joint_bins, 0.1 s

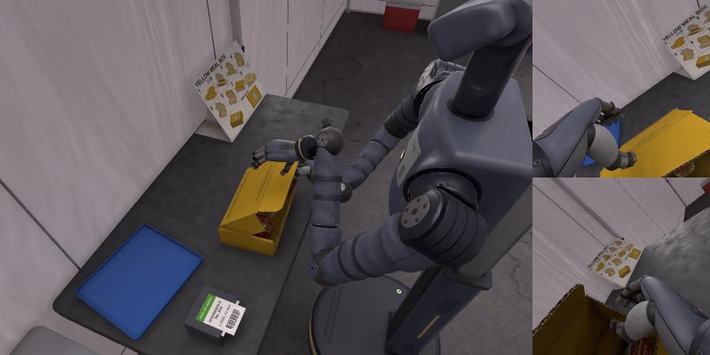R joints 11 35 -70 102 116 87 15, 471 -190 897, 97 25 -7, 25 -97 -2, 31, tips 15 24 124, 21 69 126, 4 69 125, -13 70 122, -28 72 109. L joints 28 -2 -57 119 155 103 -132, 466 -47 1037, 32 1 -95, -95 -1 -32, 62, tips 15 -8 125, 21 -85 125, 4 -86 125, -13 -86 121, -27 -88 109. Torso joints 780. Base. Camera 218 621 1759, 25 -63 -73, -94 -34 -3

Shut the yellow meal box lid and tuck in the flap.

128 128 128 126 127 127 129 81 128 128 128 128 128 128 128 128 128 128 128 128 128 128 128 127 128 127 128 127 128 129 164 128 128 128 128 128 128 128 128 128 128 128 128 128 128 128 128 128 128 128
